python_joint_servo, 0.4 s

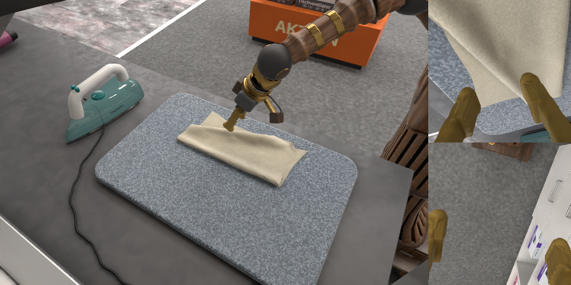R joints 154 2 57 87 -23 -80 59, 363 24 1151, 0 0 -100, 0 100 0, 100. L joints 134 14 -42 74 45 -49 -64, 546 554 1003, 39 5 -92, 2 100 6, 44. Torso joints 337. Camera 281 1039 1532, 38 -55 -75, -84 -54 -3
right.servo_j([2.696, 0.027, 0.999, 1.525, -0.410, -1.392, 1.022])
right.gripper.move(0.100)
left.servo_j([2.347, 0.243, -0.739, 1.289, 0.788, -0.856, -1.118])
left.gripper.move(0.044)
torso.move(0.337)

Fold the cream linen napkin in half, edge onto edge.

right.servo_j([2.696, 0.026, 1.000, 1.523, -0.409, -1.394, 1.022])
left.servo_j([2.133, 0.299, -0.723, 0.964, 0.902, -0.781, -0.779])
